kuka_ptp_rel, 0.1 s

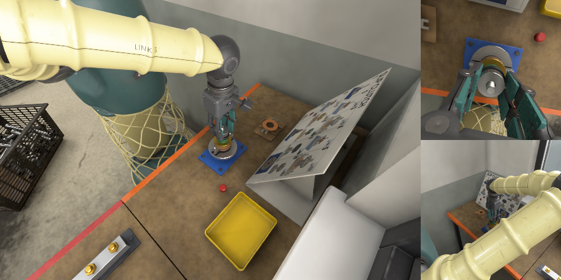R joints 126 23 58 116 -64 -64 -99, 600 22 139, -1 0 -100, -6 -100 0, 36. Torso joints 607. Base. Camera 874 -261 588, -47 40 -79, 71 70 -7

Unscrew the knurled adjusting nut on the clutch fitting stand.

PTP_REL {A1 -0.72, A2 0.36, A3 0.85, A4 0.00, A5 -0.61, A6 -0.81, A7 -8.16}
GRIP(0.0)
